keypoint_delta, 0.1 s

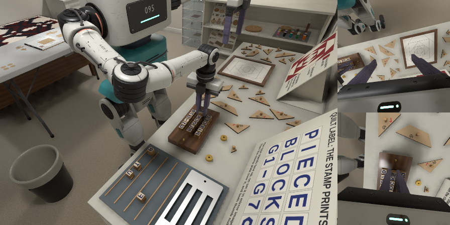R 119 550 605, 0 100 0, 85 0 -53, 18. L 286 350 904, 0 100 0, 63 0 77, 128. Base. Camera 1387, -3 67 74, 100 4 0

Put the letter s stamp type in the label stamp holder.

R500503500506500496493500505
